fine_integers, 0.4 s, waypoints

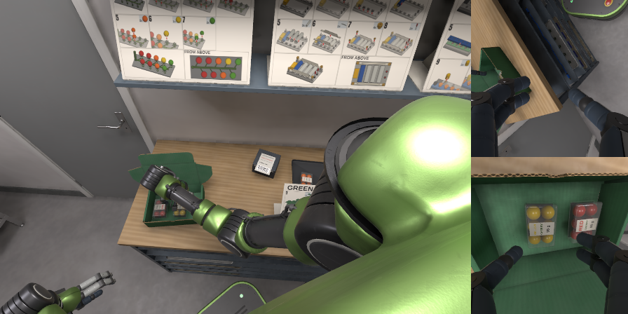R 570 -77 983, 22 12 -97, 46 86 21, 69, tips 0 -44 145, 12 43 146, -12 43 146. L 403 256 1035, 14 -56 -81, -5 82 -57, 50, tips 0 34 145, 12 -33 146, -12 -33 146. Base. Head -36 53. Camera 92 -43 1832, 49 -35 -80, -59 -81 0
57020,-7650,98311,7278,28578,2585,6943,0,-4389,14527,1152,4259,14624,-1152,4269,14647,40343,25567,103548,-1381,28821,-9048,4983,0,3382,14540,1152,-3289,14628,-1151,-3333,14625,0,0,0,-6279,9257

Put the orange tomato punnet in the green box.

56333,-8692,99113,6929,28336,2769,6952,0,-4452,14527,1152,4293,14626,-1152,4336,14648,40436,25590,103511,-1378,28822,-9025,5024,0,3395,14538,1152,-3347,14617,-1151,-3344,14618,3,-1,4,-6274,9257
